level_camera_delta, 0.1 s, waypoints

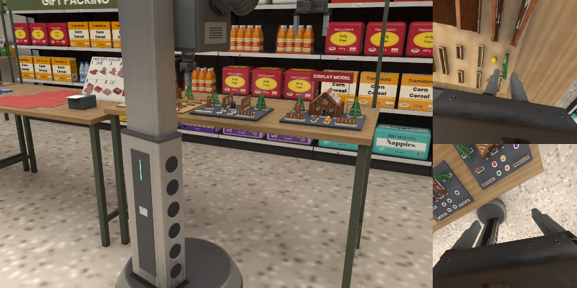R 366 37 1540, 0 100 0, 76 0 -65, 110. L -159 329 2163, 0 100 0, 42 0 91, 24. Base. Camera 1285, 0 31 95, 100 0 0

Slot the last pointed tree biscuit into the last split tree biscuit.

R500500501 L500504500500500500500 B500500500
